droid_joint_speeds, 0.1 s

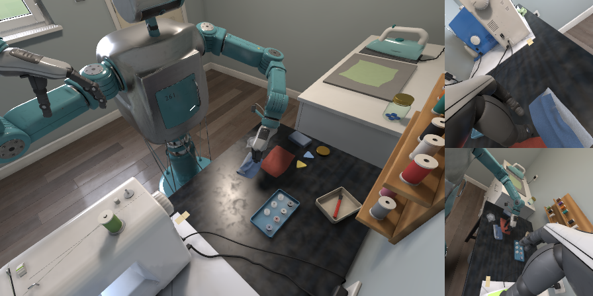R joints 86 75 -11 109 127 -115 -6, 310 -360 452, 0 0 -100, 50 87 0, 96, tips 15 -12 123, 21 106 124, 4 106 125. L joints 78 32 -80 89 86 -54 -23, 522 60 69, -4 2 -100, -27 96 3, 10, tips 15 -29 124, 15 -64 126, 6 -43 74. Torso joints 241. Camera 841 -398 693, -53 46 -71, 72 69 -9

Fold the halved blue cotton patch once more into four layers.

[-0.02, 0.01, 0.01, 0.01, 0.00, 0.01, -0.01, 0.00, 0.000, 0.000, 0.000, 0.000, 0.000, 0.000, 0.000, 0.000, 0.000, 0.06, -0.03, -0.11, -0.14, 0.30, 0.08, -0.53, 0.90, 0.000, 0.000, 0.000, 0.000, 0.000, 0.000, 0.000, 0.000, 0.000, 0.003]
